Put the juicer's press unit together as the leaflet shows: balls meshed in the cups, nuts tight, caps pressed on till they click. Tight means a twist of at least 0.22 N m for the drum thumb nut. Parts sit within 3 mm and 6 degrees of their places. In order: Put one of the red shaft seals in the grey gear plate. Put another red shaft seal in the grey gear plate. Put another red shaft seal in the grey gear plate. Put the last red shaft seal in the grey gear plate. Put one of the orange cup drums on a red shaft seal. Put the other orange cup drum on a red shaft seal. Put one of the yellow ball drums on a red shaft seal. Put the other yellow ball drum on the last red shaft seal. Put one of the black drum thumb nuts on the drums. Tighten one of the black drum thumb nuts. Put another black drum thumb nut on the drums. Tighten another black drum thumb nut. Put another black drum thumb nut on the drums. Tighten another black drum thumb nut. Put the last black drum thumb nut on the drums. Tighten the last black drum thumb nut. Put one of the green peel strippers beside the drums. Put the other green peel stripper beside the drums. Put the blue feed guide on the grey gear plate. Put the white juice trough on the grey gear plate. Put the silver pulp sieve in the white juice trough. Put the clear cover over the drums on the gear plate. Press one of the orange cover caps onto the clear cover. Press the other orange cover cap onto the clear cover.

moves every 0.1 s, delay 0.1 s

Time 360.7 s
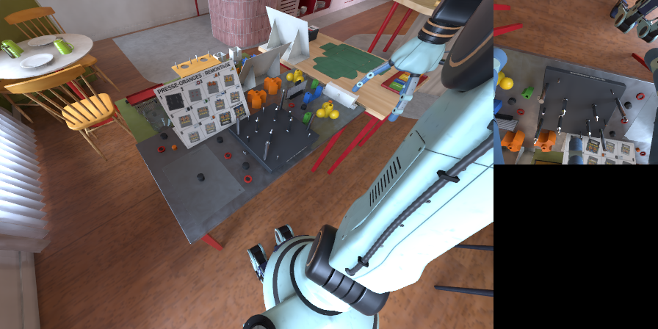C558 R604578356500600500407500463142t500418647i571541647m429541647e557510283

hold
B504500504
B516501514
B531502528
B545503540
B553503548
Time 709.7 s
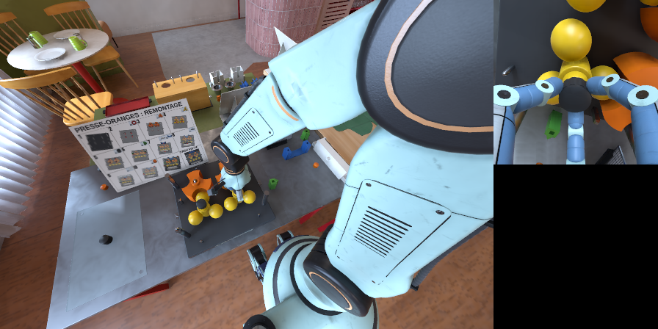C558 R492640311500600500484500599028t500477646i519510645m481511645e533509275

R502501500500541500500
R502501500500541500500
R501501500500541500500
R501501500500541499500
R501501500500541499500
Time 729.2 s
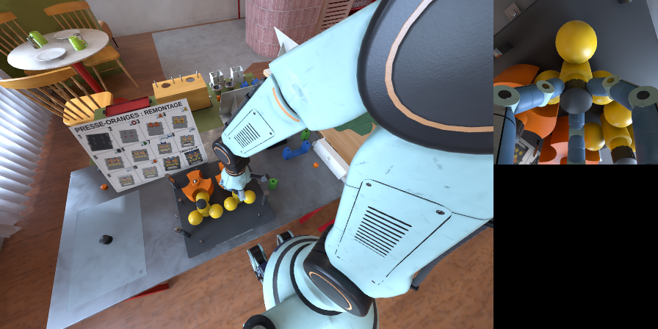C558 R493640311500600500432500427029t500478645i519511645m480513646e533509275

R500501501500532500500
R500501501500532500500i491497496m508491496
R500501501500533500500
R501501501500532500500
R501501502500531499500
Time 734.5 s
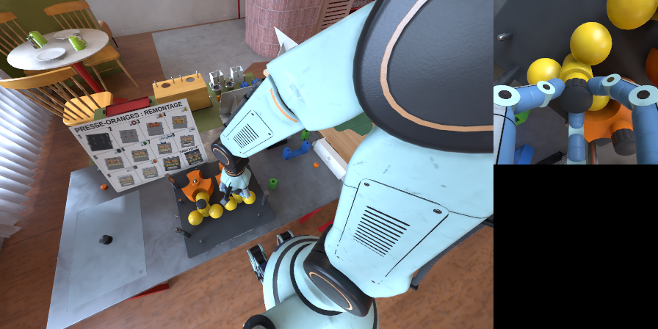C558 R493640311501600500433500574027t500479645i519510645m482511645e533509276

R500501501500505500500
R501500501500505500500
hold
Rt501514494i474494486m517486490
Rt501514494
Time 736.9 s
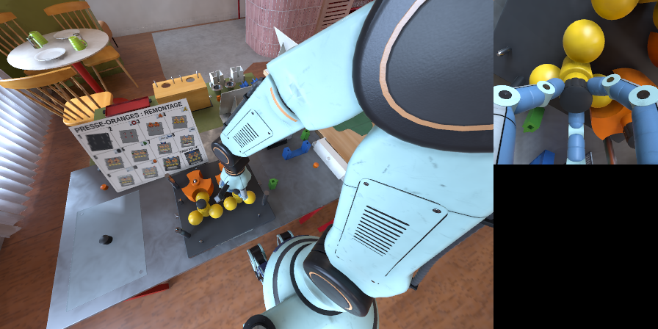C558 R493640311500600500450500587027t500478645i519510645m482511645e533509276

Rt502514493
Rt502514494
Rt501511496i481492490m513489493
Rt500504499i492498497m504496498
Rt500499500i501501500m499500500
Rt500497499i502502500m497502500
Rt500495500i503503500m495502500
Rt500490501i507507501m489505501
Ri508507501m491504501
Ri505504501
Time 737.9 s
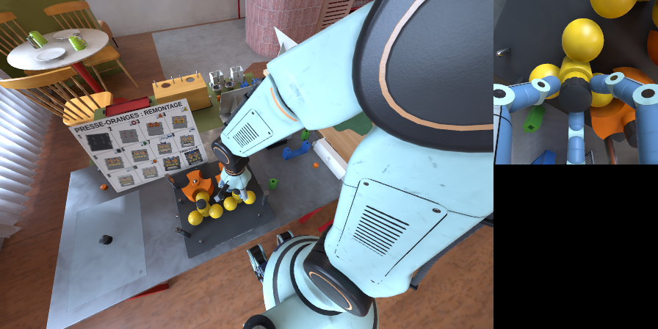C558 R493640311500600500451500587039t500472646i524513645m477514646e533509276

hold
Rm499501500
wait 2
R500494500
R500488500
R499481502500498500500
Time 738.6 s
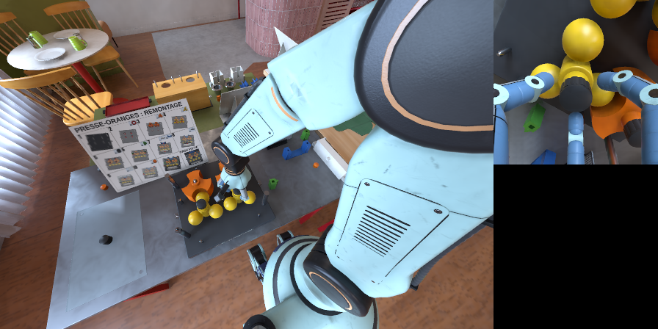C558 R493639311500600500451500587051t500466646i529517646m471517646e533509275

R497477506500495500500
R494474513500491500500
R493473518500488500500
R492476519500488500500
R493481517500490500500
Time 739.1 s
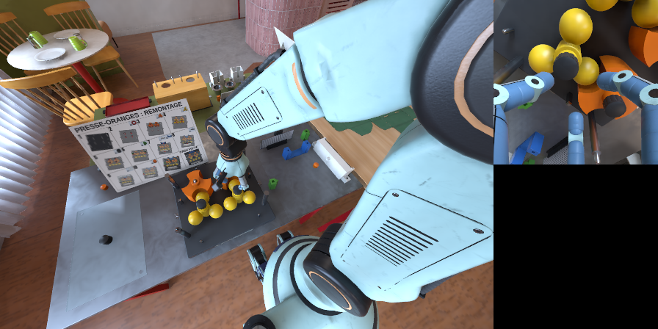C558 R490627316500600500440500580051t500466646i529517646m471517646e538507271

R495487513500492500500
R497491509500494500500
R498495505
hold
hold
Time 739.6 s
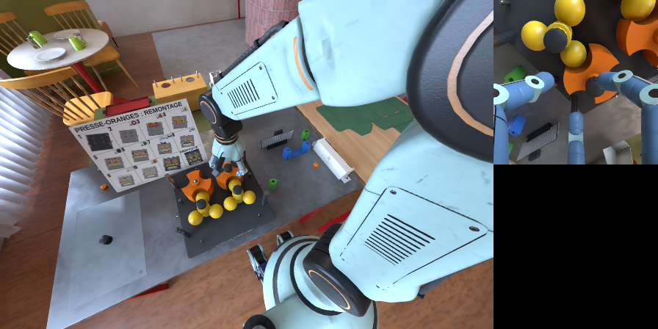C558 R488620323500600500430500571051t500466646i529517646m471517646e538507271

hold
hold
B500503500
B500506500
B500510500
B500513500
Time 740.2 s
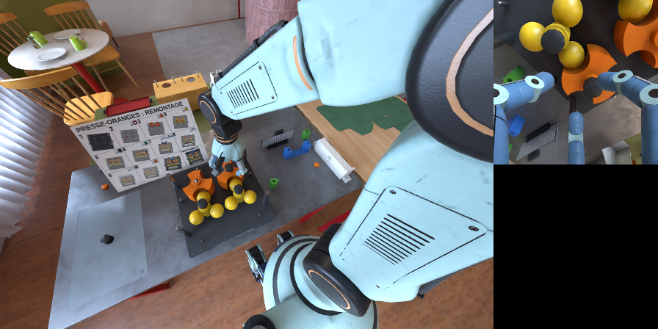C558 R488620323500600500430500571051t500466646i529517646m471517646e538507271

B501516500
B501519500
B500522500
B500524500
B501526500
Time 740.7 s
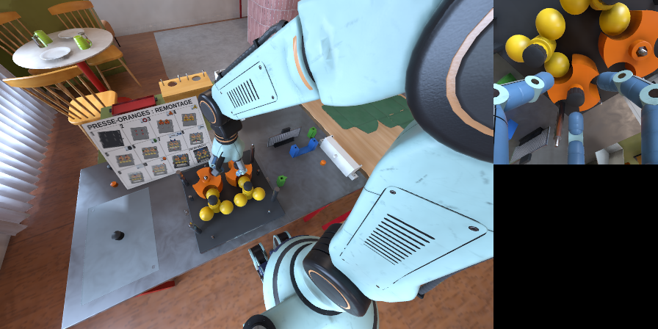C558 R488620323500600500430500571051t500466646i529517646m471517646e539507272

B501529500
B501531500
B500533500
B500535500
B501536501
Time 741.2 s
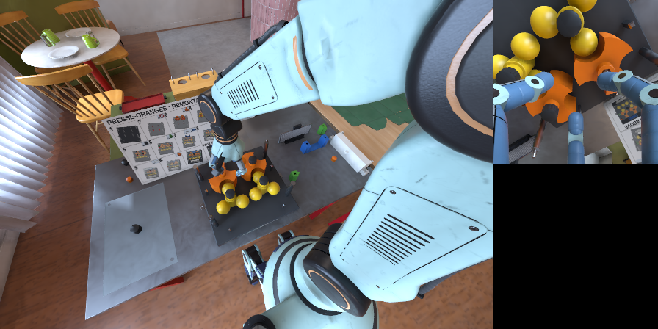C558 R488620323500600500430500571051t500466646i529517646m471517646e539507272

B501537501
B501537500
B501538500
B501538500
B501539500
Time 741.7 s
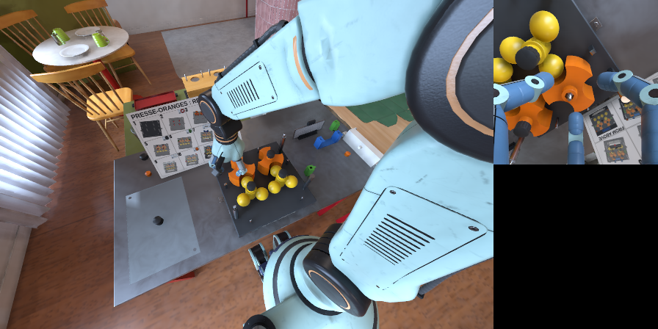C558 R488620323500600500430500571051t500466646i529517646m471517646e539507272

B501539500
B501538500
B500538500
B500537500
B501536500
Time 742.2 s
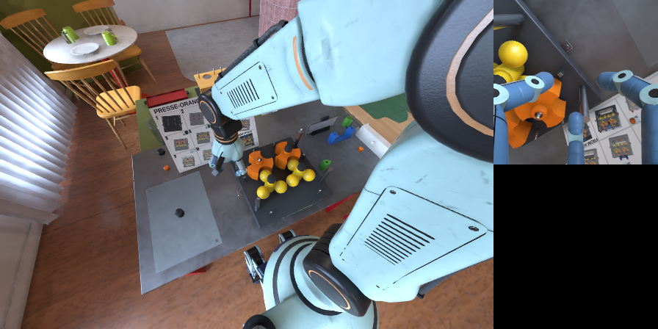C558 R488620323500600500430500571051t500466646i529517646m471517646e539507272

B501533500
B501532500
B501530500
B500528500
B500526500
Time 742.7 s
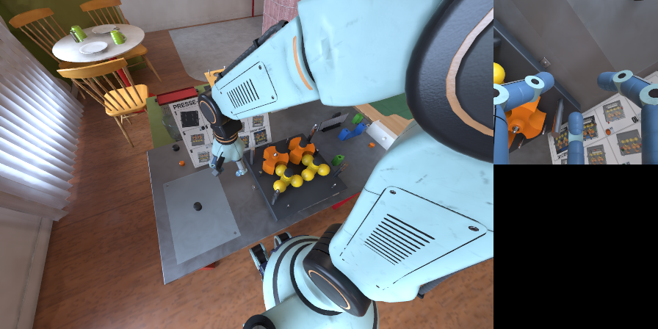C558 R488620323500600500430500571051t500466646i529517646m471517646e539507272

B501523501
B501520501
B500517500
B500514499
B500511500
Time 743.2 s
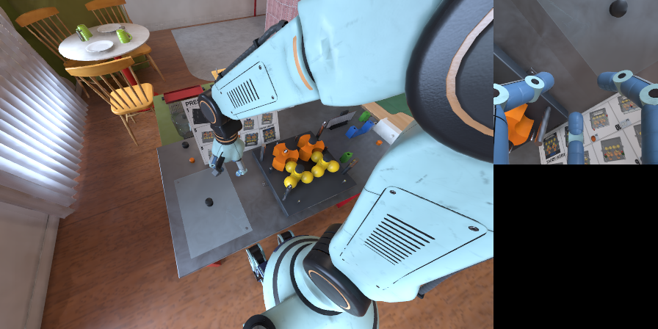C558 R488620323500600500430500571051t500466646i529517646m471517646e539507271

B500508500
B500505500
hold
hold
B500501500
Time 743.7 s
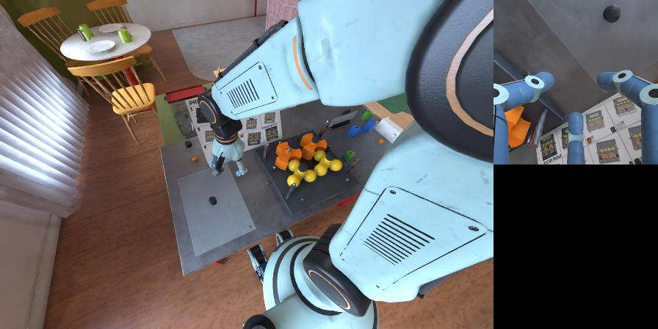C558 R488620323500600500430500571051t500466646i529517646m471517646e538507271

B500503500
B500504500
B500505500
B500505500
B501506500
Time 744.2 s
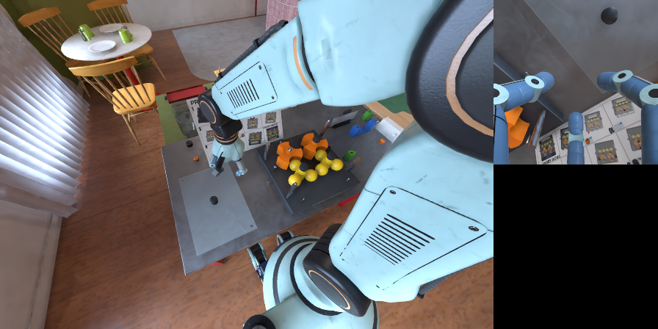C558 R488620323500600500430500571051t500466646i529517646m471517646e538507271

B501506500
B500507500
B500508500
B500509500
B500509500
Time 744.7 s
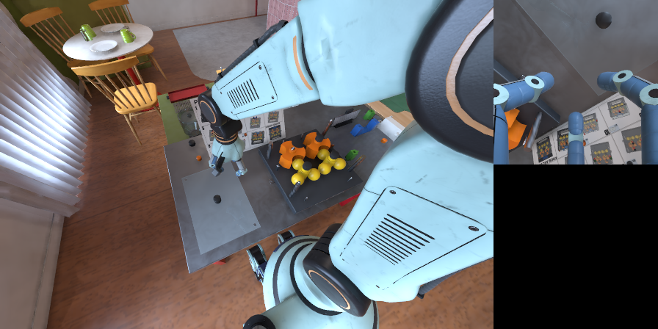C558 R488620323500600500430500571051t500466646i529517646m471517646e538507272

B500509500
B500510500
B500511500
B500511500
B500510500
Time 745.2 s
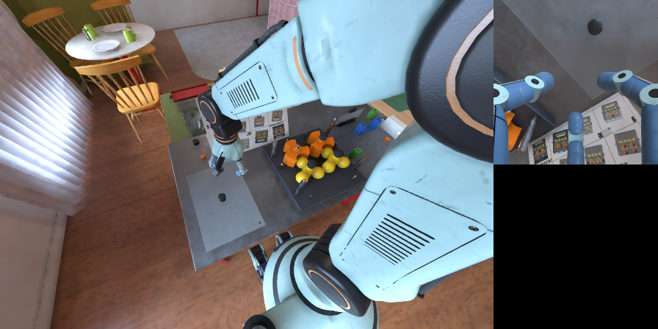C558 R488620323500600500430500571051t500466646i529517646m471517646e538507272

B501510500
B501511500
B500511500
B500510500
B500510500
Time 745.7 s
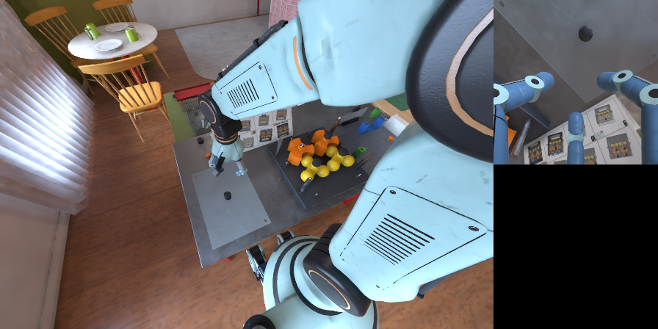C558 R488620323500600500430500571051t500466646i529517646m471517646e538507271

B500510500
B500509500
B500509500
B500508500
B500508501
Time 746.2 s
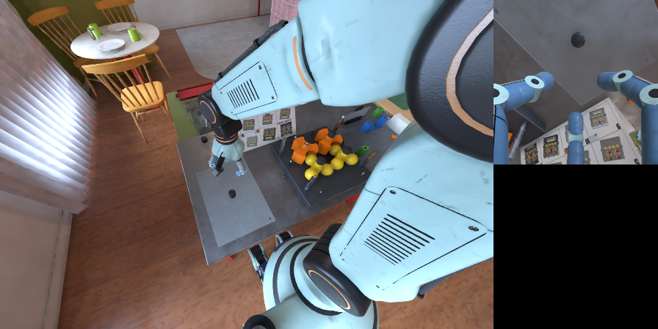C558 R488620323500600500430500571051t500466646i529517646m471517646e538507271

B501507501
B501506500
B500505499
B500505500
B500504500
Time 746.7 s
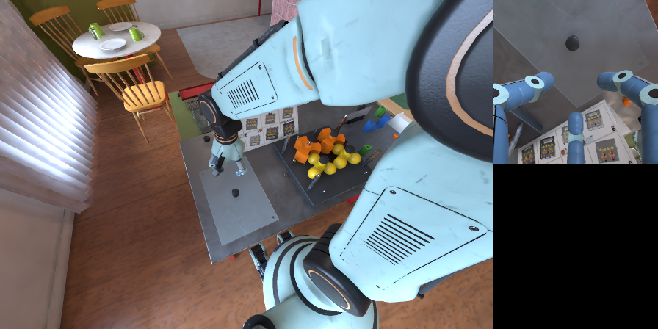C558 R488620323500600500430500571051t500466646i529517646m471517646e538507271

B500503500
hold
hold
hold
hold
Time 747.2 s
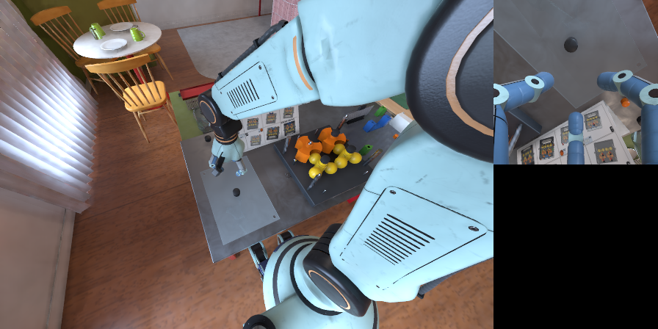C558 R488620323500600500430500571051t500466646i529517646m471517646e538507271

hold
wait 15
R497501503
R494502507
R491503511500499500500
R489504514
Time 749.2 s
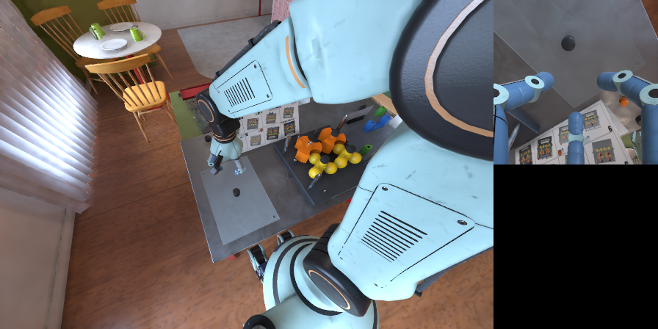C558 R486620325500600500430500571051t500466646i529517646m471517646e536508273

R486505518501499500500
R483505522
R480505524501499500500
R478505526501498500500
R476506528
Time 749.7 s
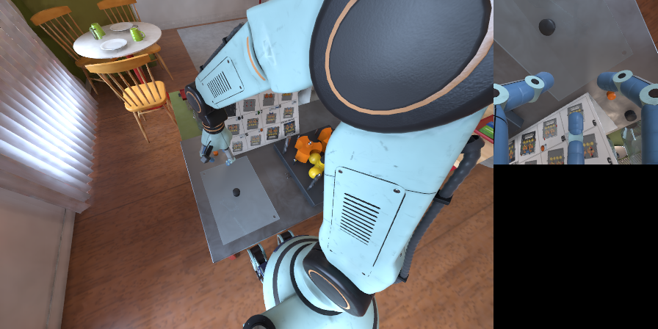C558 R477623336500600501428500570051t500466646i529517646m471517646e528512282

R476507529501499500500
R475507529501498499500
R474507529
R475508528501499500500
R475509529502498500500
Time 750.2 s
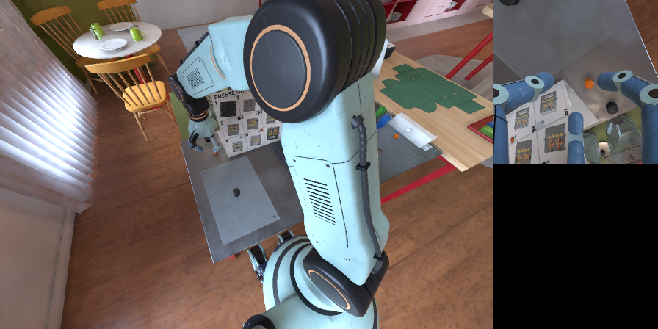C558 R464626352502600501426501568051t500466646i529517646m471517646e516522294

R477510529
R480511529501498500500
R482513530
R483515531501498501500
R486518531502498500500
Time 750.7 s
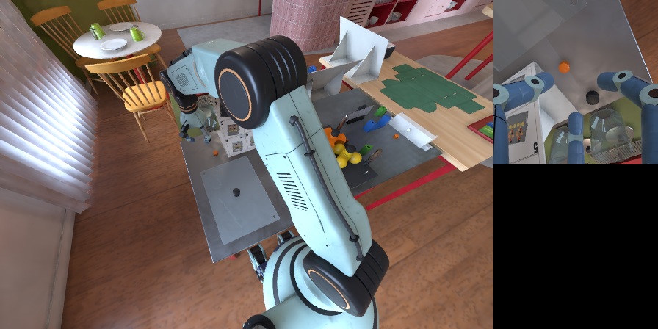C558 R452633369502600502424500565051t500466646i529517646m471517646e506536306

R489520531
R491522530501499500500
R494523529501498500500
R496524529
R497525529502498500500
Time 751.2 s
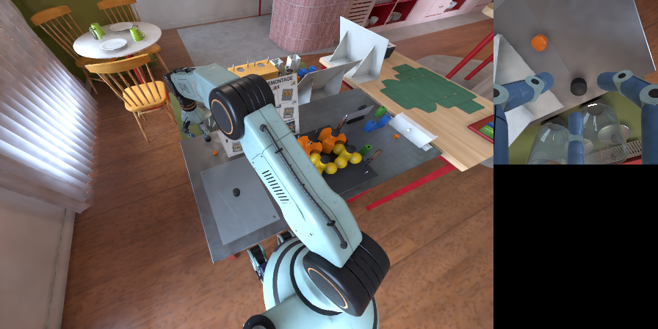C558 R447644385503600504422500563051t500466646i529517646m471517646e499555317

R499524525
R502523520
R504520515
R505517510
R504513506
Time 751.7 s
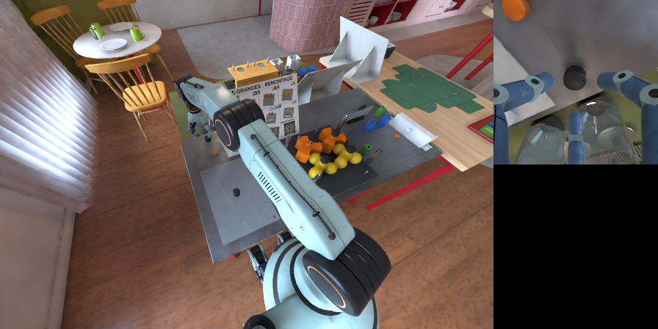C558 R448656397503600505421500562051t500466646i529517646m471517646e497574325

R502509505
R501505503
hold
hold
hold
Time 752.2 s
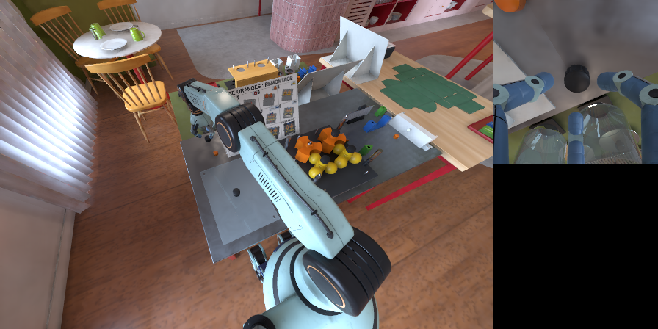C558 R449660398503600505421499562051t500466646i529517646m471517646e497578326

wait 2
R500501501
R500503501
R500505501499500500500
R500505501
R500506500
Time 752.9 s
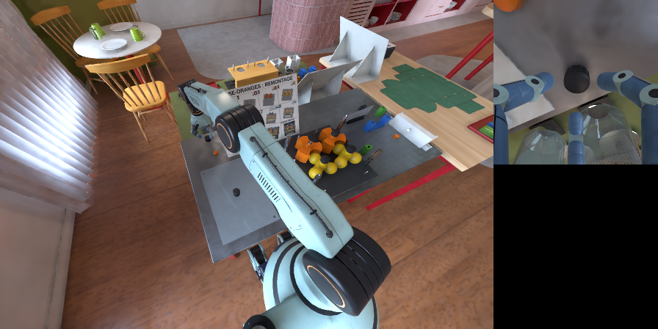C558 R449661399503600505421499562051t500466646i529517646m471517646e497579327

R500506501500500501500
R500506501
R500506500499500500500
R500505500
R500506501
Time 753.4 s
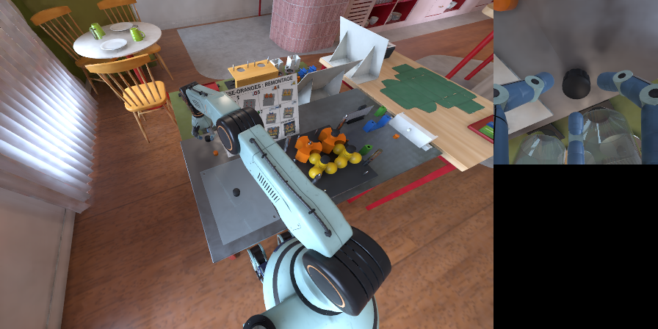C558 R449664399502600504421500562051t500466646i529517646m471517646e497582327

R500506501
R499505500499500501500
R499504500
R500506500
R500506501
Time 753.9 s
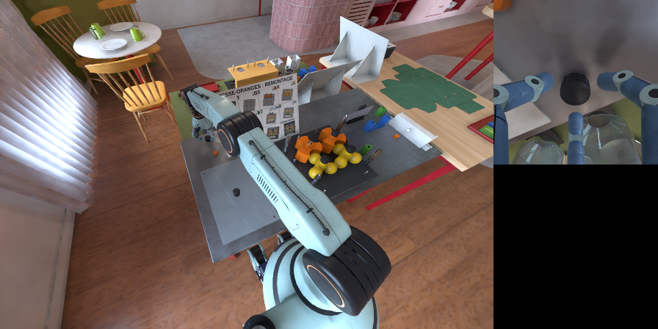C558 R449667399502600503421500562051t500466646i529517646m471517646e497585328

R500504501
R500502500
hold
hold
Rt500503500i498499500m503498500
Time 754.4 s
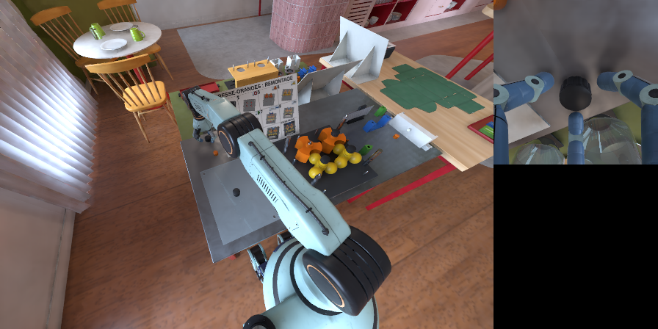C558 R449669399502600503421500562051t500466646i529517646m471517646e497587328

Rt500507500i495497500m505497500
Rt500510497i488493496m512493496
Rt500505500i497498500m504498500
Rt500503501i498499501m503498501
Ri500500502m500500502
Rt500503501i498499501m502499501
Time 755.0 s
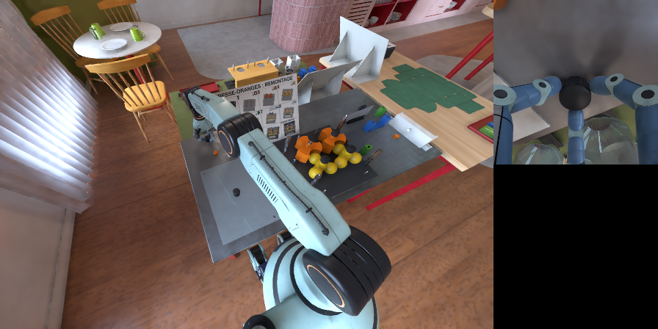C558 R449669399502600503421500562035t500474646i523513645m478513646e497587328

Rt500508497i491495496m510494496
Rt500502500i499499500m501499500
Rt500507497i493496497m508495497
Rt500513494i485491493m515491492
Rt500515494i483490492m517490491
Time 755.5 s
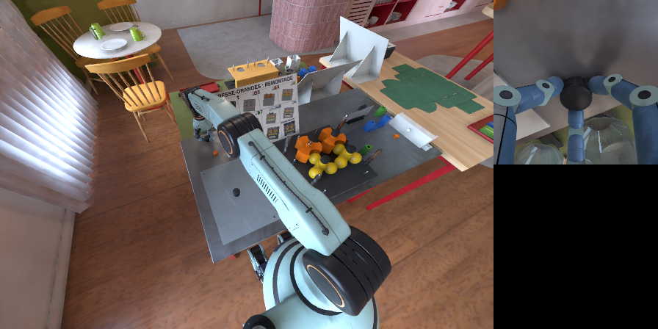C558 R449669399502600503421500562030t500477647i521512646m480512646e497587328

Rt500511496i487493494m513492494
Rt500509497i488494495m510493495
Rt500507497i490495496m509494496
Rt500505498i493497498m506495498
R499496500i494498498m505496498
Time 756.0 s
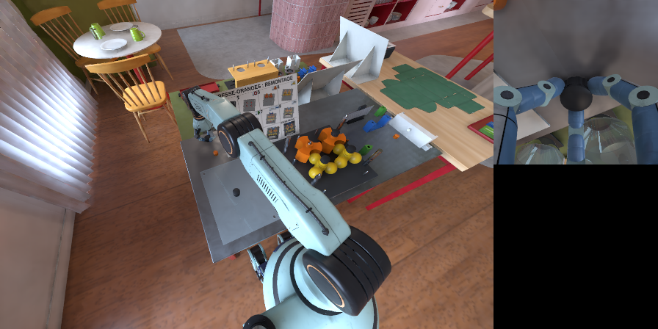C558 R449669399502600503421500562028t500478646i520511646m481511646e497587328

R499491500t500504498i495498498m504497498
R499485498t500503499i496498498m504497498
R499480495i497498499m503498498
R497477488t500504499i495497498m505497498
R496475481499499500500t500505498i494496497m506496497
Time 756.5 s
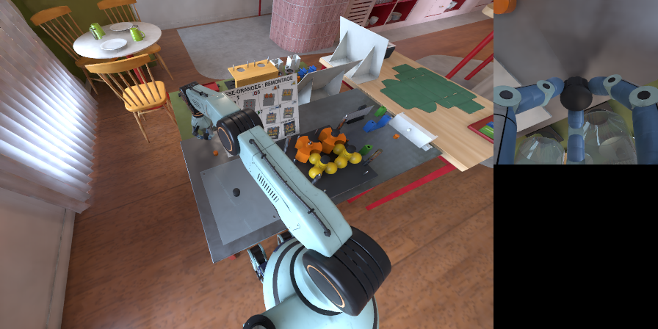C558 R449663398502600503421500562030t500477646i520512646m480511646e497581327

R496471475t500506498i493496497m507496497
R496467471500499500500t500505498
R502466469499496500500t500506498
R509468468499492500500
R517470469499489500500
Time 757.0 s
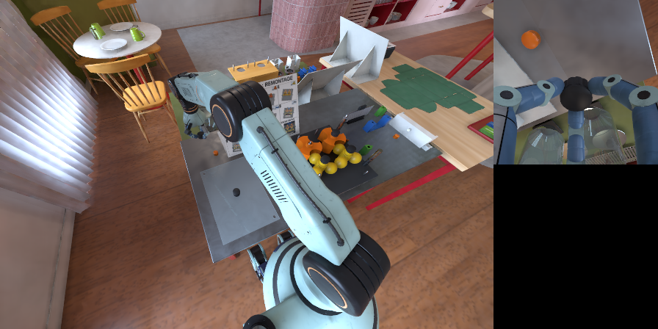C558 R447646384501600502419499559029t500478646i520511646m481511646e499557319

R523472469499487499500t500505498
R527474470499485499500
R528477472499485499500
R530478475499485500500
R533478477499484500500
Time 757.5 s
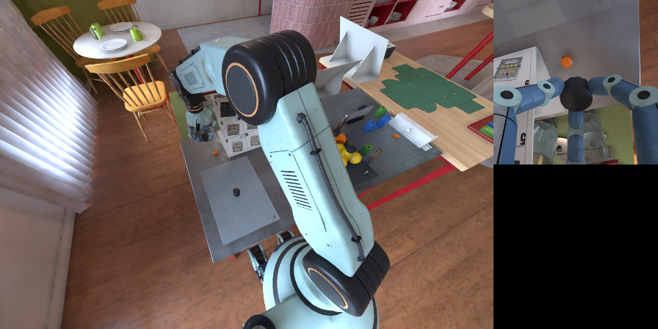C558 R459632367501600503407500537029t500478646i520511646m481512646e509533305

R538481482499484499500
R541485488499483499500
R544491494499483499500
R546495499499484499500
R548497502499485499500
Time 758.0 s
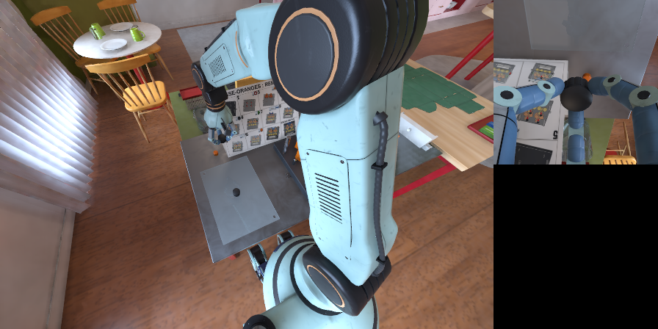C558 R480623358500600502400499507029t500478646i520511646m481512646e524519294

R547499505499486499500
R547500506500486499500
R547500507500485499500
R547499506500485499500
R547499506500486499500
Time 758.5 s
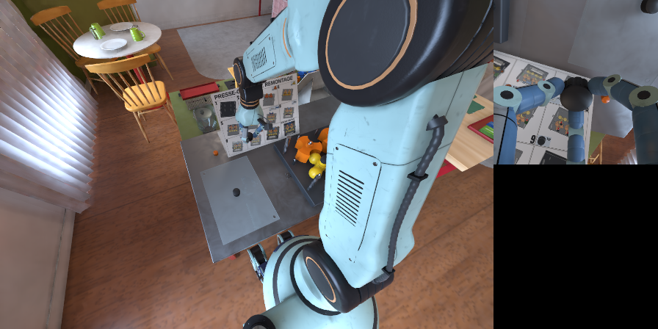C558 R506622360499600501402500478029t500478646i520511646m481512646e534514290

R546499506500486499500
R546499507500485499500
R546500507500485500500
R545500506500485500500
R545500505500486499500
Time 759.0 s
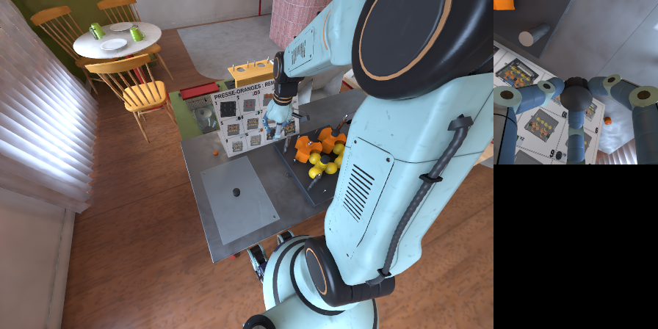C558 R532622363499600501412499452029t500478646i520511646m481512646e541513289

R546499505500486499500
R547499505500485499500
R546500504500485499500
R543502504500486499500
R537505505501488499500i493498498m506496498
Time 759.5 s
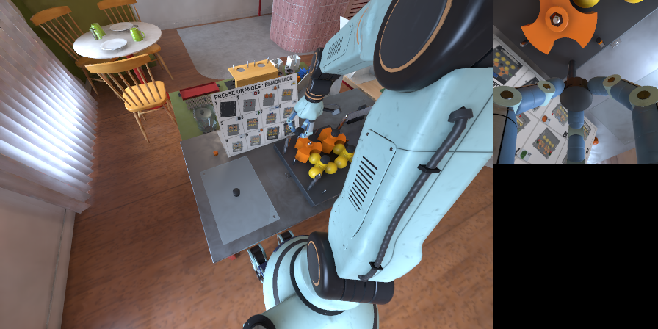C558 R557621366498600500429499430029t500478646i520511646m481512646e547514292

R528509503501490499500
R520513500500492499500
R513513499500494500500i494497498m506496498
R509512500500495500500t500504499i495497498m505497498
R505508500t500503499i496497498
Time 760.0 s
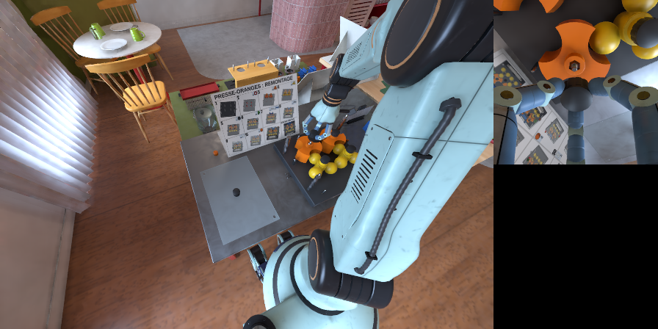C558 R571627367498600501442500418029t500478646i520512646m480511646e552516296

Rm504497498
Rt500502499i497498499m504498499
Ri497499499m503498499
hold
Rm504498498
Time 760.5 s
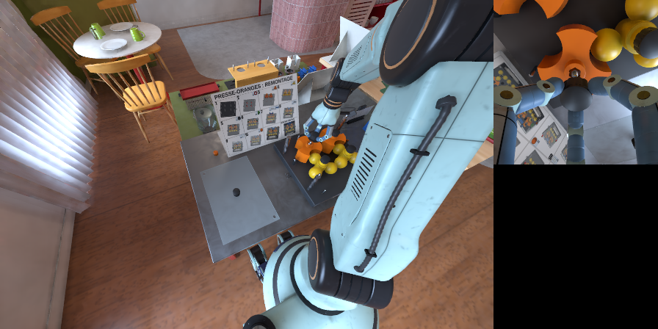C558 R573629367499600501444500417030t500478646i520512646m480512646e553517298

Rt500503499i496498499m505498498
R500501500
R500503501t500504499i495497498m505497498
R500506501
R499509500t500503499i495498498m504497498
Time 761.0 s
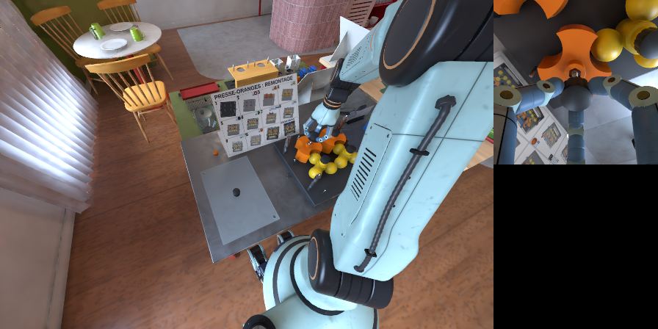C558 R573629367499600501444500417029t500478646i520512646m481512646e553517298

R499510500i497499499m503498499
R499509500t500502499
R500508500i498499499m502499499
R500506500t500501499
R500504500t500502499i497499499m503498499
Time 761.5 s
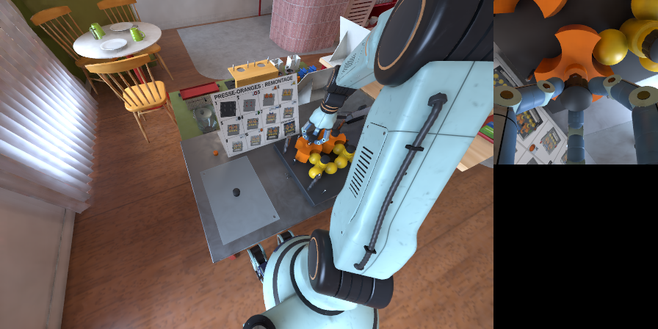C558 R572634367499600501444500417030t500478647i520512646m480512646e553519300

Rt500504499i495498498m505497498
Rt500507498i491495497m509495497
Rt500507497i490495496m510494496
Rt500505498i493496497m508496497
Rt500503499i495497498m505497498
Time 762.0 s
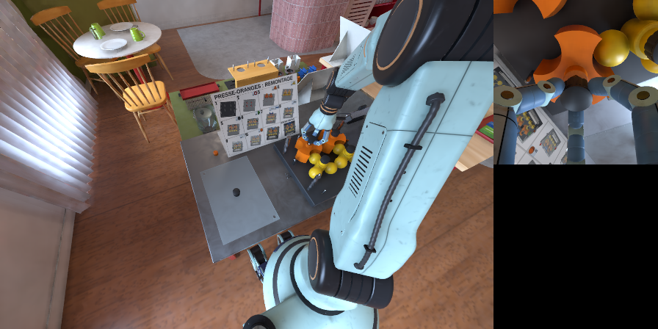C558 R572635367499600501444500417028t500478646i520512646m481511646e553519301

R500501500i496498498m504498498
R500502500t500502499
R500502501i497499499m503498499
R500502501
R500502500t500505499i494497498m506497498
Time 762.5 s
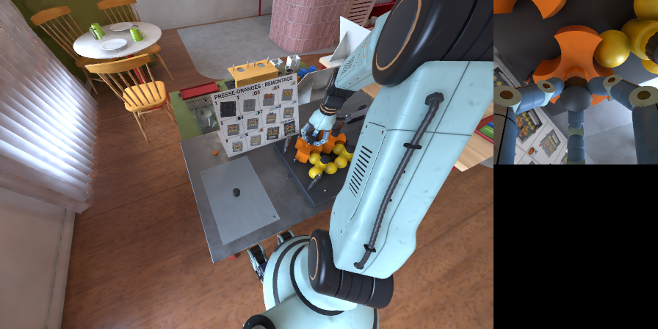C558 R572636367499600501444500417029t500478646i520512646m480512646e553519301

Rt500506498i492496497m508495497
R500501500
R500502500t500504499i495497498m505497498
R500502500t500502499i497498499m504498499
R500501500t500501499i498499499m502499499
